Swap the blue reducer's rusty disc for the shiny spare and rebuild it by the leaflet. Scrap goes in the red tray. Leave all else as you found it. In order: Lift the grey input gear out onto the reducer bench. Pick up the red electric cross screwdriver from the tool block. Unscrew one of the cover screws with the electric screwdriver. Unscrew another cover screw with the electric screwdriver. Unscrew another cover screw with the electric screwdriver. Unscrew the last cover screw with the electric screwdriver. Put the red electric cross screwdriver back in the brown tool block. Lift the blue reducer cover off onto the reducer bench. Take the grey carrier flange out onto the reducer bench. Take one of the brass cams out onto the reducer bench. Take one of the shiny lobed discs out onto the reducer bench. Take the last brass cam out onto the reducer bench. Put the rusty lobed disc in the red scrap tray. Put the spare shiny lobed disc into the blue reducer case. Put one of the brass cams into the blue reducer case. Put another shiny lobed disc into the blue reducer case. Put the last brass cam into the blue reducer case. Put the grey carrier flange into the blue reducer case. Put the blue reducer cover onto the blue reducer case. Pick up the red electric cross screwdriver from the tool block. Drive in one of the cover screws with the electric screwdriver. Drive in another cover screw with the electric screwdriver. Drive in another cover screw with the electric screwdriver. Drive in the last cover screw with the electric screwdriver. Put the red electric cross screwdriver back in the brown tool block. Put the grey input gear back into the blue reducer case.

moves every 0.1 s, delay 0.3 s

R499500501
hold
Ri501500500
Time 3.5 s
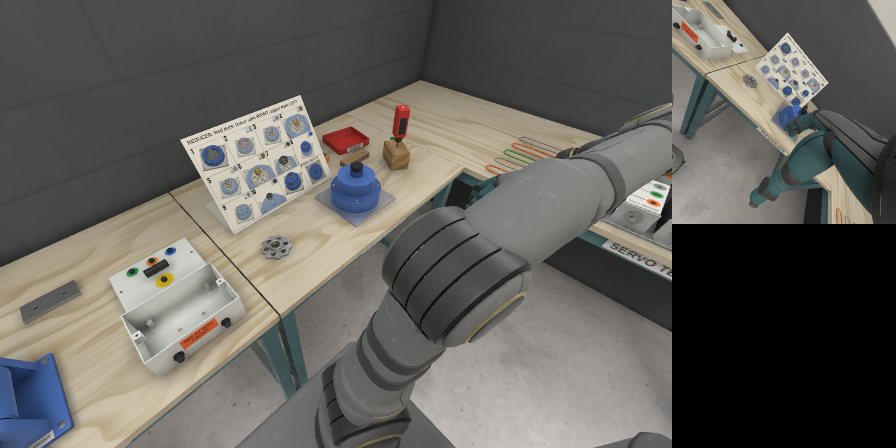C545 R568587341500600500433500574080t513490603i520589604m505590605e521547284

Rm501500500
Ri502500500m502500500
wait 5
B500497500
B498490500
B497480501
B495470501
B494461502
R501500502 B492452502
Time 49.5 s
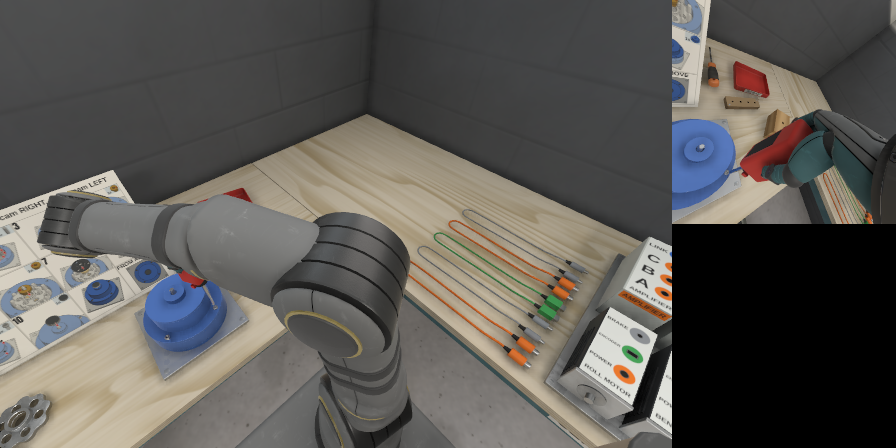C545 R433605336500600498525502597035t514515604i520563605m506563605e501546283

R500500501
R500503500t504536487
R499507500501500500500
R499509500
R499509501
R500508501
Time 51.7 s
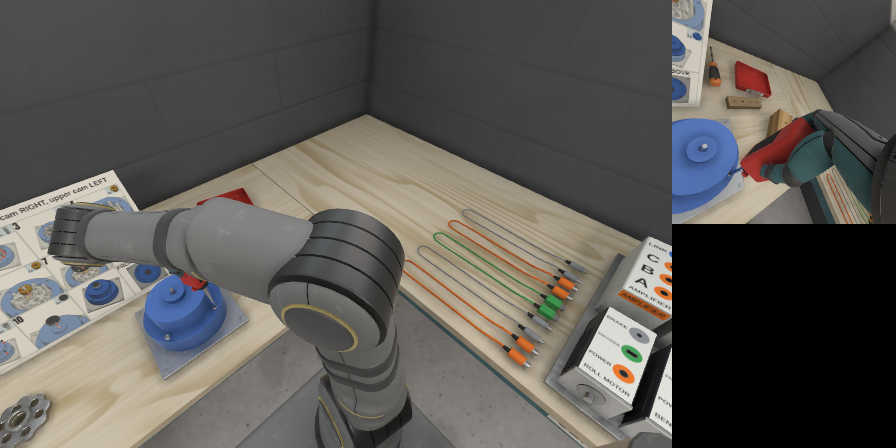C545 R432608336500600500525501597035t516515604i519563605m506562604e500546284

hold
hold
hold
hold
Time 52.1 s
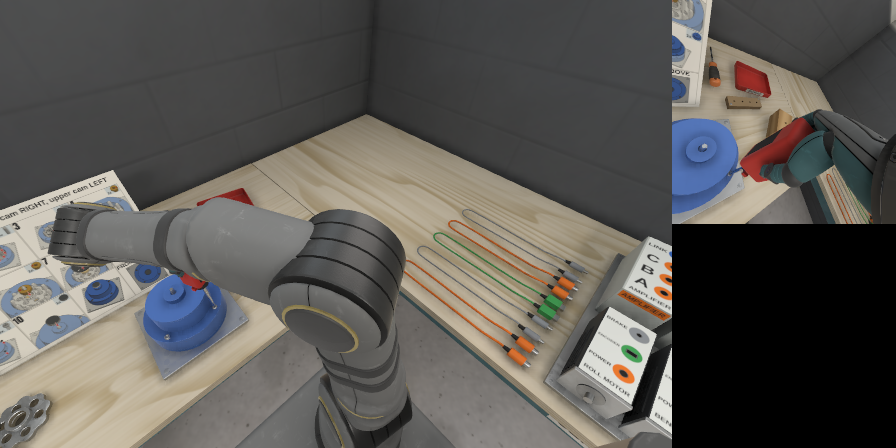C545 R432608336499600500525501597035t516515604i519563605m506562604e500546284

hold
hold
hold
hold
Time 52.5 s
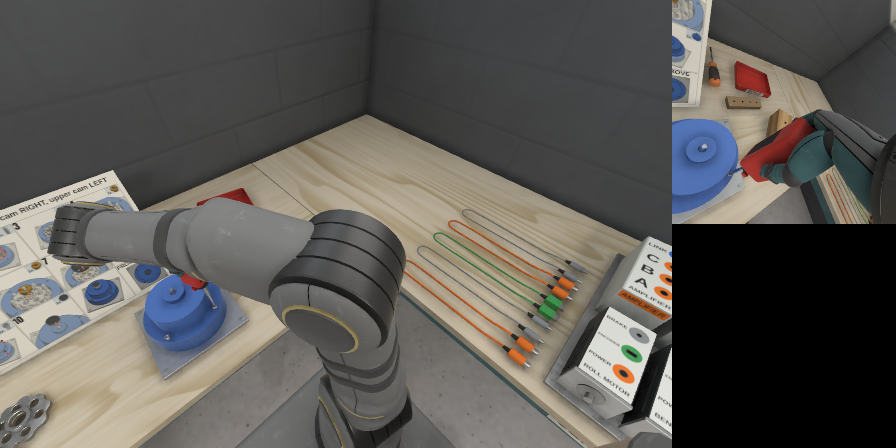C545 R432608336499600500525501597035t516515604i519563605m506562604e500546284

hold
hold
hold
hold
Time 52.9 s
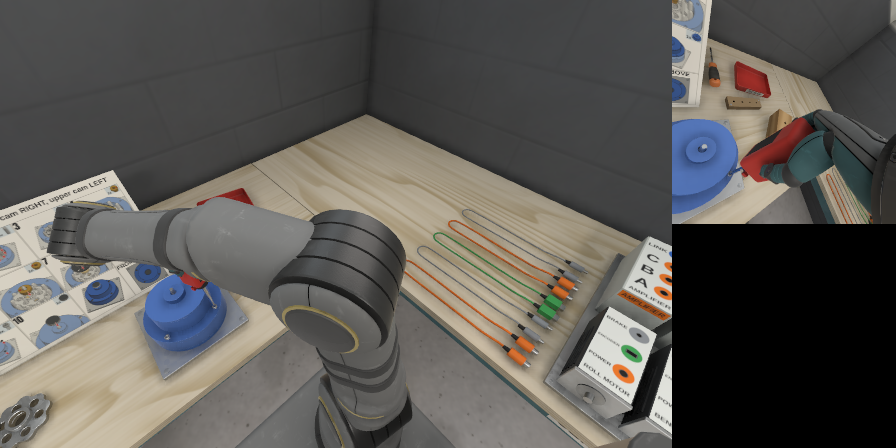C545 R432608336499600500525500597035t516515604i519563605m506562604e500546284

R500505501
R500501501
R501497501
R503495501
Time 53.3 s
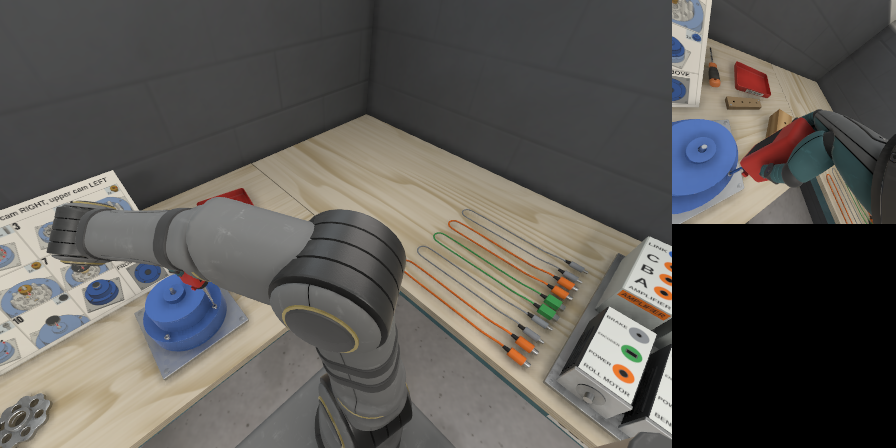C545 R432608336499600500525500597035t516515604i519563605m506562604e500546284

R506495501
R509495500
R511494500
R511491500
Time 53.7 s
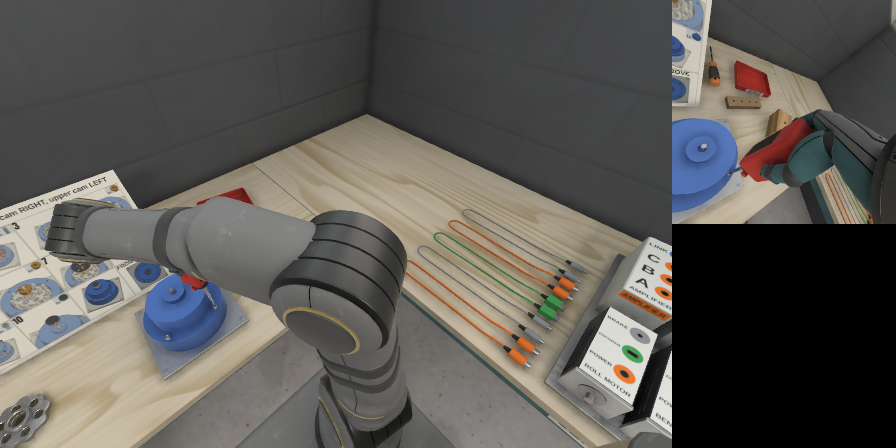C545 R432607336500600499525501597035t516515604i519563605m506562605e501546283

R510483502500498500500
R509477505500496500500
R509477512500491500500
R508482517500486500500
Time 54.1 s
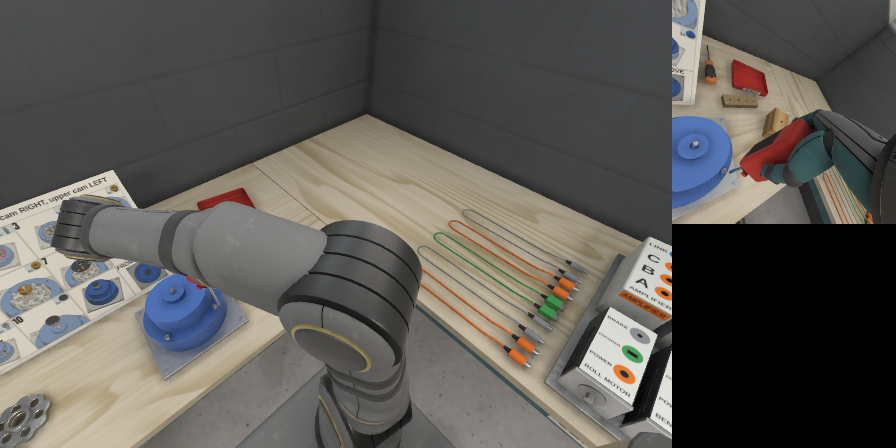C545 R436605336500600499525501597035t516515604i520563605m506563605e503546280

R509488522500482500500
R509491524500479500500
R509493525501477500500
R509494524501476500500
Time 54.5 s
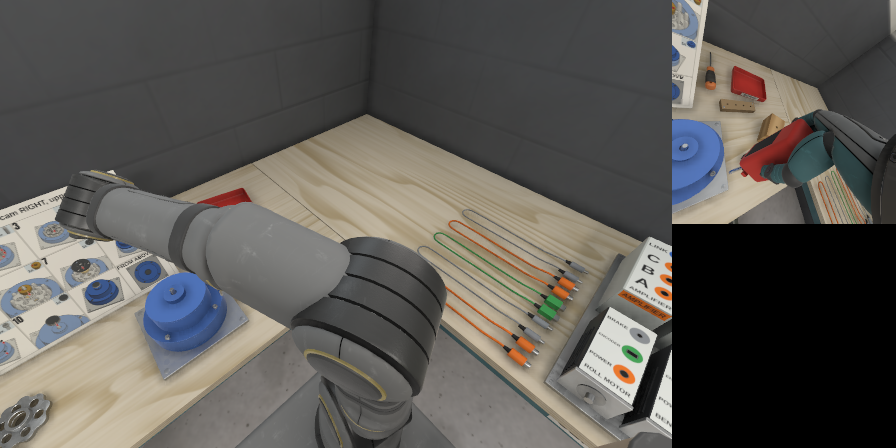C545 R439599339500600499516501599035t516515604i520563605m506563605e506546276

R509496523501476500500
R509497523500476500500
R508499523500477500500
R508499522500476500500
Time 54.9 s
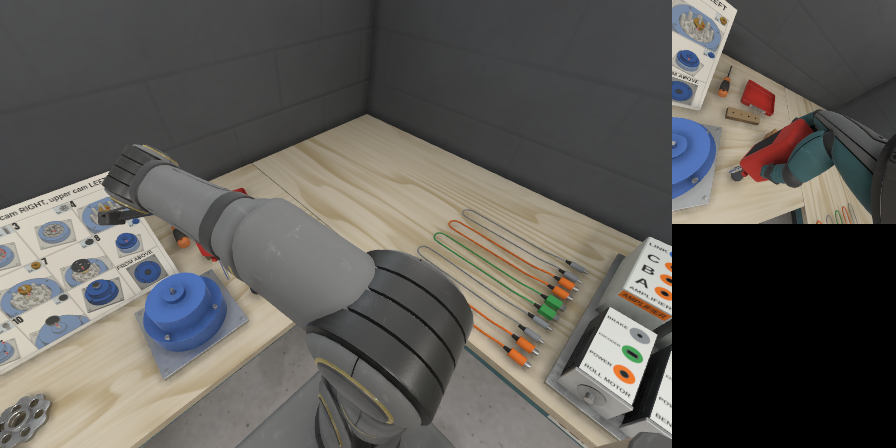C545 R441596346501600499490501599035t516515604i520563605m506563605e509546273

R508500521500476500500
R508500521500476500500
R508501522501477500500
R508501522501477500500
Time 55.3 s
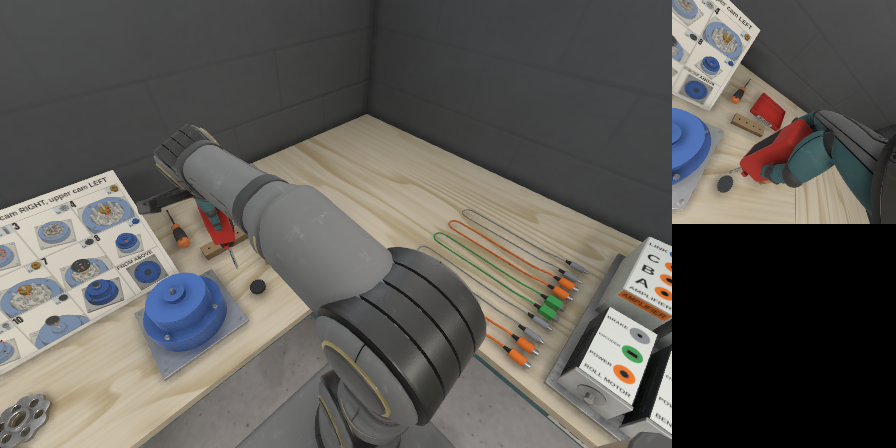C545 R444596354501600499463501593035t516515604i520563605m506563605e510546274

R508502521500476500500
R508502521500476500500
R508503521500476500500
R508503522501476500500
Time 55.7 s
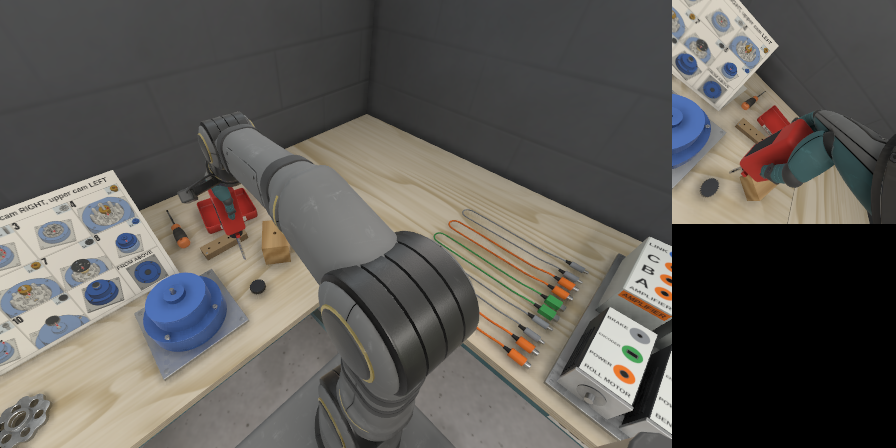C545 R447596361501600500438501579035t516515604i520563605m506563605e510545278

R508503522501476500500
R508503522500476500500
R508504521500476500500
R508504521500476500500
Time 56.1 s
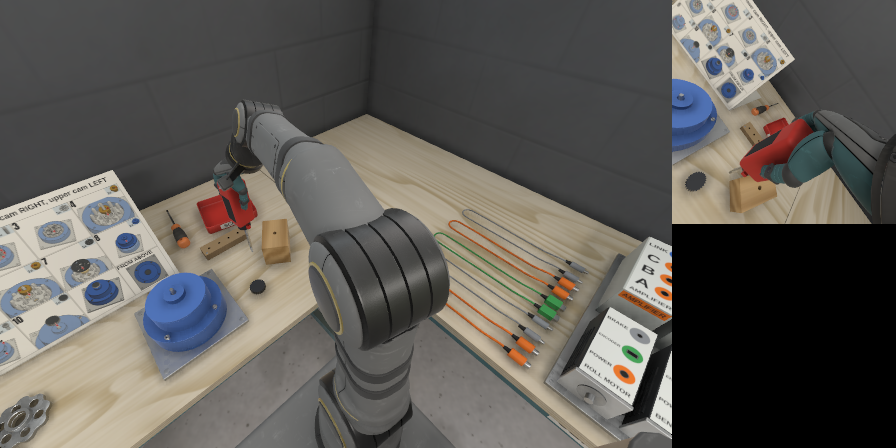C545 R450598368501600500418501558035t516515604i520563605m506563605e507546285

R508505522500476500500
R508505523500476500500
R508505524500477500500
R509505524500477500500
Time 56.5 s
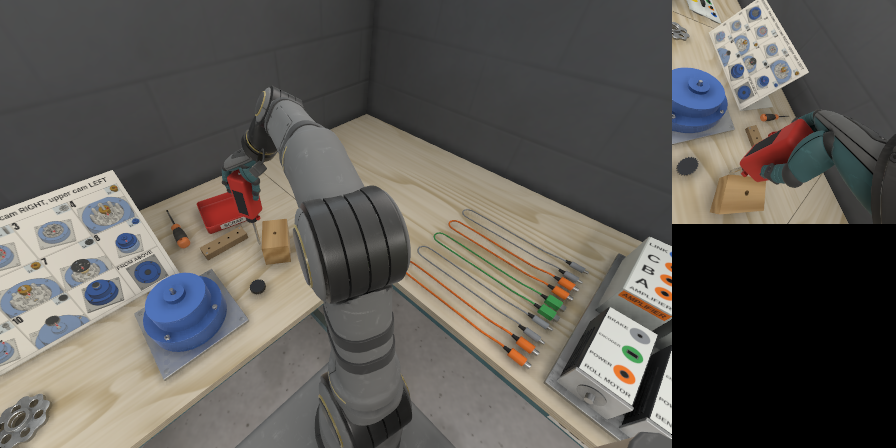C545 R452599375501600500405501532035t516515604i520563605m506563605e502548295

R509505523500478500500
R509505522500480500500
R507504518500485500500
R505503513500489500500
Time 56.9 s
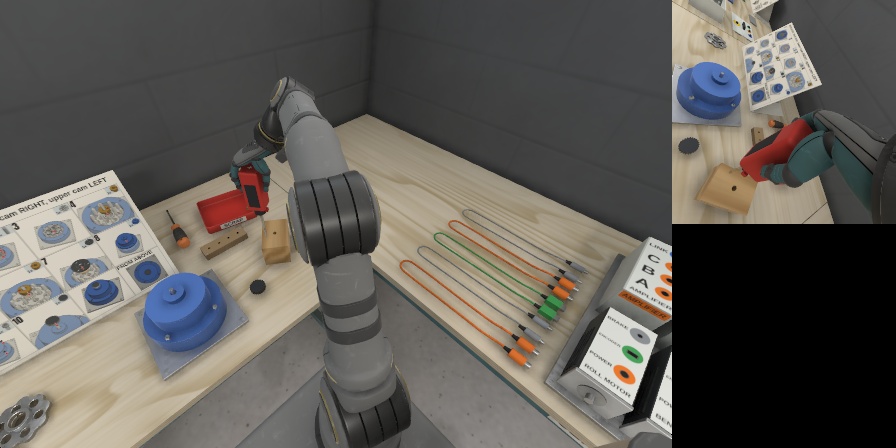C545 R455601383501600501400501504035t516515604i520563605m506563605e499553309

Rt503536487
hold
hold
hold
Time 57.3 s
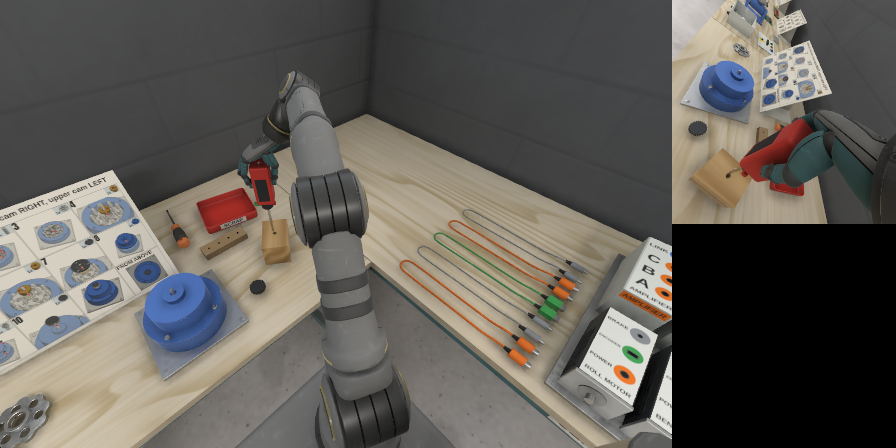C545 R453607388501600501402501482035t516515604i520563605m506563605e494565319

R500503501
R499507501501500500500
R499511501
R500510500
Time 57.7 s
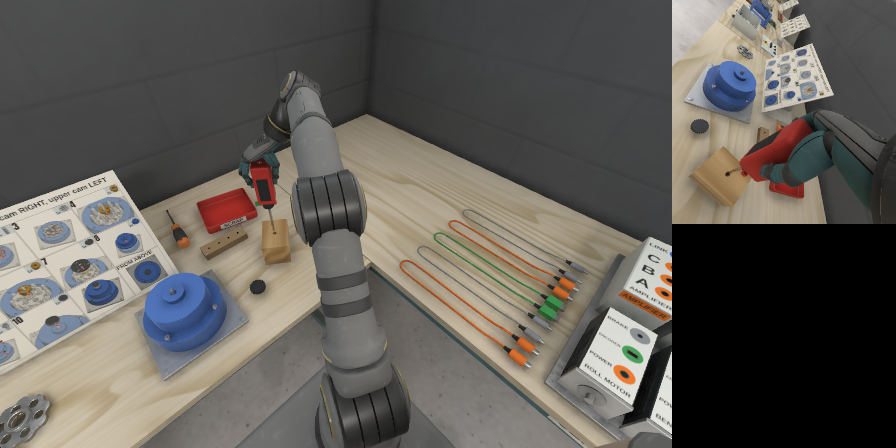C545 R458603390501600501402501482035t516515604i520563605m506562605e498562322

R500506500
hold
R500500500
hold
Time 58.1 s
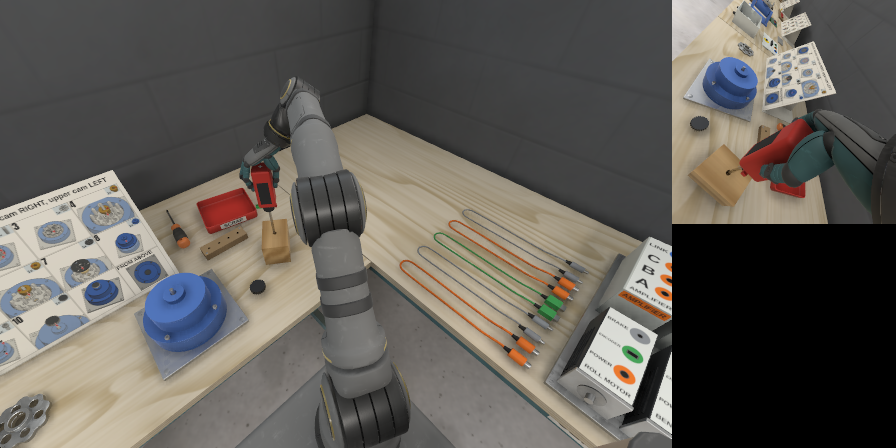C545 R458606391501600501402501482035t516515604i520563605m506562605e498562321

hold
hold
hold
R500502500
